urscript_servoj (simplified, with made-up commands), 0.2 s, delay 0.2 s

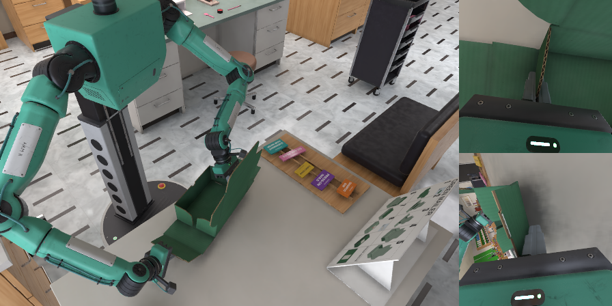R joints 25 62 -58 80 135 -59 -20, 482 -346 30, 4 85 -53, -3 -53 -85, 0. L joints 47 23 -89 100 24 -72 83, 513 7 10, 42 -11 -90, -6 -99 9, 2. Torso joints 770. Base. Camera 894 -756 1014, -33 64 -69, 88 47 1
right: servoj([0.4444, 1.0739, -1.0184, 1.3970, 2.3559, -1.0228, -0.3417])
right: rq_move(255)
left: servoj([0.8181, 0.3986, -1.5522, 1.7376, 0.4141, -1.2543, 1.4487])
left: rq_move(250)
set_torso([0.770])
set_base([0.000, 0.000, 0.0000])

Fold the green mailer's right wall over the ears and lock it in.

right: servoj([0.4254, 1.0199, -0.9954, 1.4471, 2.4070, -0.9963, -0.3346])
right: rq_move(208)
left: servoj([0.8195, 0.3493, -1.5771, 1.6897, 0.3898, -1.3313, 1.4468])
left: rq_move(255)
set_base([0.000, 0.000, -0.0002])
